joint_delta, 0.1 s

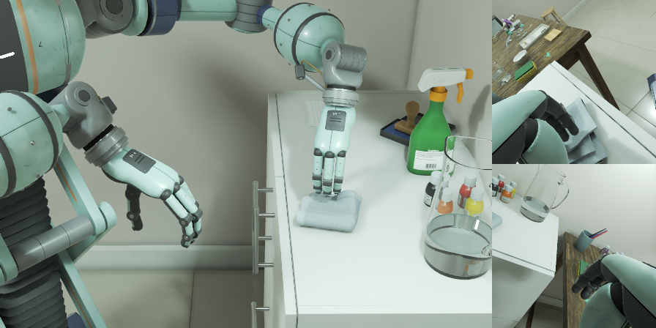R joints 89 24 -90 126 -133 81 -100, 453 40 139, 8 4 -100, 90 42 9, 76, tips 15 2 124, 21 92 126, 4 92 125, -12 93 121. L joints 23 78 -24 103 99 -69 -43, 451 423 55, -8 11 -99, -53 83 14, 53, tips 15 -12 124, 21 -81 125, 4 -81 125, -12 -81 121. Torso joints 342. Camera 1137 -483 765, -60 61 -52, 71 70 0

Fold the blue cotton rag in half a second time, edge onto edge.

R500500500500499500500500t500500500i500500500m500500500r500500500 L443528528476594567426483t500490500i500509500m500509500r500509500
